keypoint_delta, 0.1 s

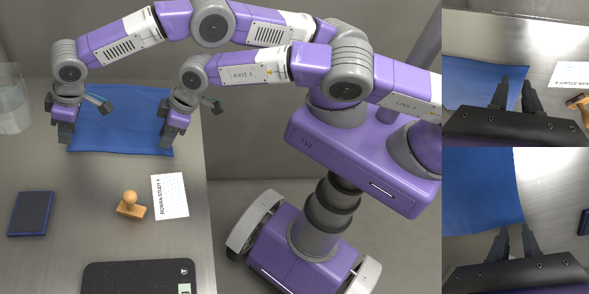R -304 719 643, -20 98 0, 2 0 -100, 28. L -64 717 650, -31 95 -1, 2 0 -100, 28. Camera 762, 8 75 66, 99 -11 0

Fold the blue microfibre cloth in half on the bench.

R499514498500501497501500497 L499514497501500500500500500
